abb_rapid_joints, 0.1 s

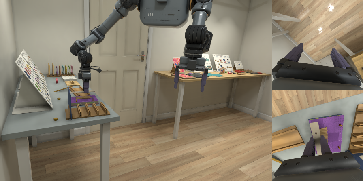R joints 0 45 -15 88 -73 -45 132, 344 -403 68, 0 0 -100, 72 70 0, 23. L joints 26 -4 8 80 -27 -107 20, 565 234 227, 0 0 -100, 0 100 0, 94. Torso joints 698. Base. Camera 1318 238 397, -92 -28 -27, -31 95 6
T_ROB_R: MoveAbsJ [-0.4,44.8,-14.7,87.8,-72.6,-44.5,132.3], vmax, fine, tool0;
T_ROB_R: g_MoveTo 23.0;
T_ROB_L: MoveAbsJ [25.8,-4.2,8.3,79.9,-26.6,-106.8,19.9], vmax, fine, tool0;
T_ROB_L: g_MoveTo 94.0;
Set_torso [698.0];
Set_base [0.0,0.0,0.0];

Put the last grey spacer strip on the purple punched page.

T_ROB_R: MoveAbsJ [6.4,39.8,-17.9,83.4,-74.5,-48.4,134.7], vmax, fine, tool0;
T_ROB_R: g_MoveTo 0.0;
T_ROB_L: MoveAbsJ [25.8,-4.2,8.4,80.0,-26.6,-106.8,19.8], vmax, fine, tool0;
Set_base [0.0,0.1,0.0];
